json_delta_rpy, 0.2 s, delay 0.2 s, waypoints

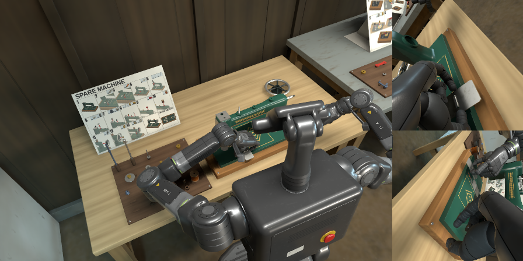R 364 -364 107, 50 3 -86, -5 100 1, 10, tips 15 29 124, 15 64 125, 6 43 75, -10 40 66, -22 39 59. L 391 -69 53, 16 -2 -99, -5 100 -3, 21, tips 16 -22 107, 17 -70 108, 6 -45 64, -10 -42 58, -22 -42 52. Base. Camera -245 318 1036, 64 -18 -75, -36 -93 -8

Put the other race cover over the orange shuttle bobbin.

{"right": {"position": {"x": -0.1, "y": -0.1, "z": 0.1}, "grip": 0.11, "thumb": {"thumb_x": -0.1, "thumb_y": 0.4, "thumb_z": 0.1}, "index": {"index_x": -0.5, "index_y": 0.7, "index_z": 0.7}, "middle": {"middle_x": 0.0, "middle_y": -0.1, "middle_z": -0.1}, "ring": {"ring_x": -0.1, "ring_y": 0.3, "ring_z": -0.6}, "little": {"little_x": 0.1, "little_y": 0.0, "little_z": 0.1}}, "left": {"position": {"x": 1.8, "y": -0.1, "z": -4.9}, "grip": 0.06, "thumb": {"thumb_x": 0.2, "thumb_y": -2.0, "thumb_z": -1.3}, "index": {"index_x": 0.2, "index_y": 4.4, "index_z": -1.7}, "middle": {"middle_x": 0.0, "middle_y": -0.1, "middle_z": 0.0}, "ring": {"ring_x": 0.7, "ring_y": 0.5, "ring_z": 0.7}, "little": {"little_x": 0.8, "little_y": 0.7, "little_z": 0.5}}}
